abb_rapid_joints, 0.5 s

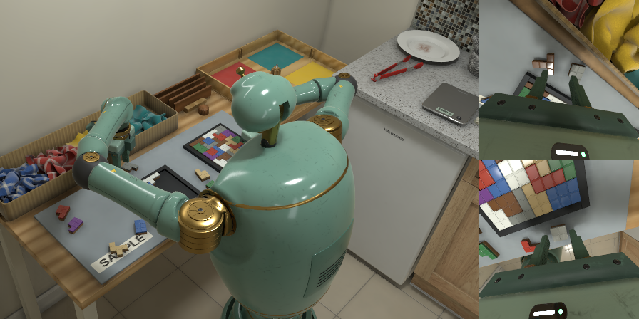R joints 90 72 -87 141 -133 106 41, 349 -271 47, -1 0 -100, -9 -100 0, 40. L joints 104 19 -96 74 125 -102 111, 593 95 68, -1 1 -100, 41 -91 -1, 42. Torso joints 225. Base. Camera -439 812 1215, 46 -59 -67, -73 -67 9
T_ROB_R: MoveAbsJ [89.5,72.3,-86.6,141.4,-133.2,105.5,40.9], vmax, fine, tool0;
T_ROB_R: g_MoveTo 39.7;
T_ROB_L: MoveAbsJ [104.2,18.5,-96.4,74.0,124.6,-102.3,111.1], vmax, fine, tool0;
T_ROB_L: g_MoveTo 41.9;
Set_torso [224.8];
Set_base [0.0,0.0,0.0];

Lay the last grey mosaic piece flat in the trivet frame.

T_ROB_R: MoveAbsJ [89.5,72.3,-86.6,141.4,-133.1,105.5,40.9], vmax, fine, tool0;
T_ROB_L: MoveAbsJ [101.1,10.5,-96.0,63.8,121.9,-100.3,108.4], vmax, fine, tool0;
Set_base [0.2,0.2,0.0];
